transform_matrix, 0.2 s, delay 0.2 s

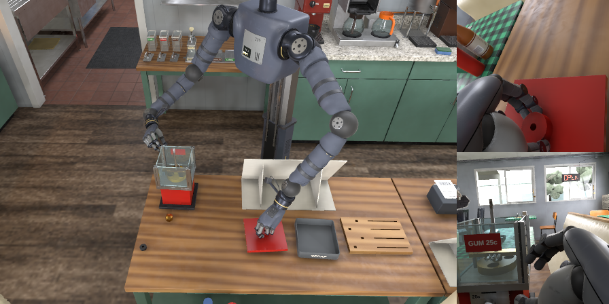R 524 -149 962, -1 85 -53, 78 34 53, 41, tips 15 19 124, 24 75 125, 6 75 125, -10 40 66, -21 39 60. L 427 424 830, 0 0 -100, -100 1 0, 31, tips 15 -23 124, 24 -68 125, 6 -69 125, -10 -41 60, -21 -40 55. Base. Camera 1126 972 2000, -51 -56 -65, -75 66 1
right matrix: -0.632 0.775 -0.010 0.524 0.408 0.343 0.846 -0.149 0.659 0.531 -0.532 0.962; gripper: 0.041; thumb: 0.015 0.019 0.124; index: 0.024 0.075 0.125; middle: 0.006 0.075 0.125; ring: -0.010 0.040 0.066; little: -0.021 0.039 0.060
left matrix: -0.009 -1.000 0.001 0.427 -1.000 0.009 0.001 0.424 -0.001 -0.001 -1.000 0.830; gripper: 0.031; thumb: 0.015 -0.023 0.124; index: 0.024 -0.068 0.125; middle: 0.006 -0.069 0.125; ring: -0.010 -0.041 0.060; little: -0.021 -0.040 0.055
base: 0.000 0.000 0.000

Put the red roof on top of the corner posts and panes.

right matrix: -0.632 0.775 -0.009 0.523 0.408 0.343 0.846 -0.149 0.659 0.531 -0.533 0.962; thumb: 0.015 0.018 0.124
left matrix: -0.011 -1.000 0.000 0.426 -1.000 0.011 0.000 0.425 0.000 0.000 -1.000 0.839; gripper: 0.016; thumb: 0.018 -0.055 0.113; index: 0.022 -0.052 0.121; middle: 0.005 -0.054 0.119; ring: -0.010 -0.041 0.058; little: -0.021 -0.041 0.053
